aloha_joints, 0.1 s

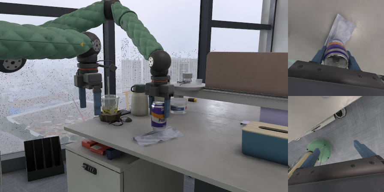R joints 95 0 -90 99 94 -88 24, 580 299 160, 0 1 -100, 97 -26 0, 110. L joints -31 123 9 107 111 -58 -68, 678 568 103, 0 0 -100, 100 -1 0, 61. Torso joints 535. Camera 1232 -209 358, -62 76 -19, 77 63 0
[-0.546, 2.141, 0.152, 1.869, 1.946, -1.018, -1.180, 0.55, 1.661, 0.003, -1.579, 1.726, 1.649, -1.539, 0.414, 1.00, 0.535]

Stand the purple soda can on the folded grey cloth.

[-0.577, 2.139, 0.157, 1.866, 1.932, -0.995, -1.174, 0.46, 1.661, 0.003, -1.579, 1.726, 1.649, -1.539, 0.414, 1.00, 0.535]
